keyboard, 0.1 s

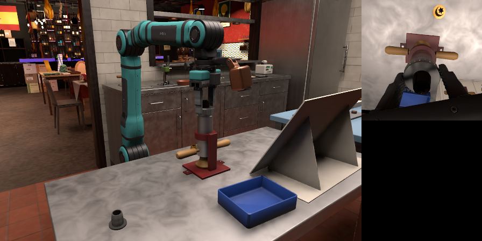R 76 171 772, 0 100 0, 63 0 78, 59. Base. Camera 380, 0 26 96, 100 1 0

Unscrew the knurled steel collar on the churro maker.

> r1 s1 q12 x10
